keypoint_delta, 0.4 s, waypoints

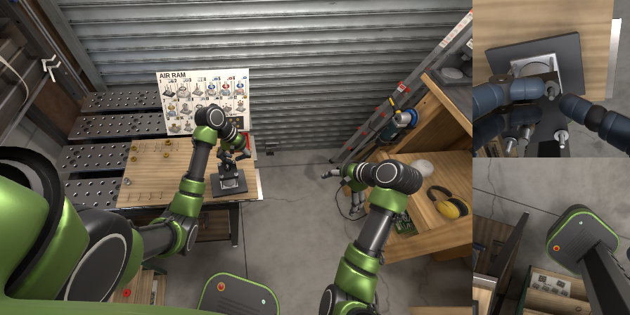R 350 679 310, 0 100 0, 47 0 -88, 126, tips 0 -75 146, 12 74 147, -12 74 147. L -11 706 462, 0 100 1, 99 0 -10, 11, tips 0 15 130, 12 -13 131, -12 -14 131. Base. Camera 859, 0 83 56, 100 0 0

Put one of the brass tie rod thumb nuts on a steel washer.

R500500500500500500500500500i500500500m500500500 L500477500504499499495499500t500500500i500500500m500500500 B500500500
